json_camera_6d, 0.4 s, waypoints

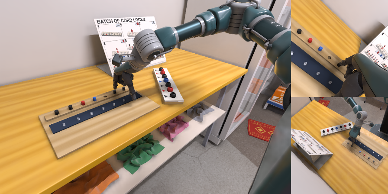R -85 -22 617, -4 84 54, -71 -40 57, 69, tips 15 -11 123, 17 102 125, 6 44 76, -10 40 66, -21 39 60. Base. Camera 367, 4 -84 -53
{"arm": {"position": [-0.085, -0.022, 0.617], "rotation": [-0.698, 0.359, -0.619, -0.714, -0.400, 0.574], "gripper": 0.069, "thumb": [0.015, -0.011, 0.123], "index": [0.017, 0.102, 0.125], "middle": [0.006, 0.044, 0.076], "ring": [-0.010, 0.040, 0.066], "little": [-0.021, 0.039, 0.060]}, "base": [0.000, 0.000, 0.000]}

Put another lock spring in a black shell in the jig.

{"arm": {"position": [-0.084, -0.018, 0.618], "rotation": [-0.699, 0.359, -0.619, -0.714, -0.400, 0.574], "gripper": 0.059, "thumb": [0.015, -0.002, 0.124], "index": [0.015, 0.092, 0.125], "middle": [0.006, 0.044, 0.076], "ring": [-0.010, 0.040, 0.066], "little": [-0.022, 0.039, 0.059]}, "base": [0.000, 0.000, 0.000]}
